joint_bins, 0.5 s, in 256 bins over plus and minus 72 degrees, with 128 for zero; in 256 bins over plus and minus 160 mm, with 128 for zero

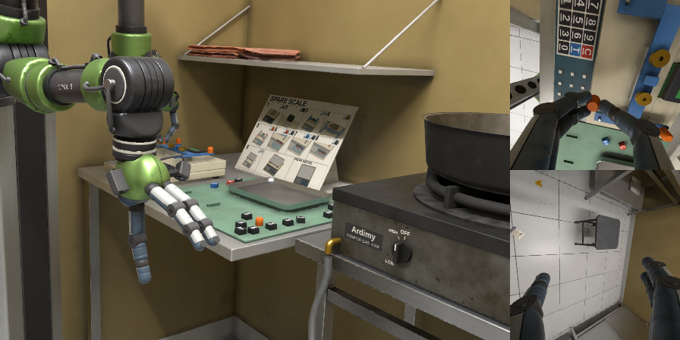R joints 35 -22 118 0 -100 0, 335 -398 148, 48 -34 -81, 66 -47 58, 126, tips 0 -75 146, 12 74 147, -12 74 147. L joints 99 -3 100 27 -75 130, 59 615 135, -5 -8 -100, 63 77 -9, 9, tips 0 13 144, 12 -13 146, -12 -12 146. Torso joints 843. Base. Camera 498 -1076 423, -8 97 -21, 99 9 5

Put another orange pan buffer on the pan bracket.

128 128 128 128 128 128 255 128 128 128 128 128 128 128 128 128 133 149 99 104 149 173 0 128 128 128 128 128 128 128 128 128 128 128 128 128
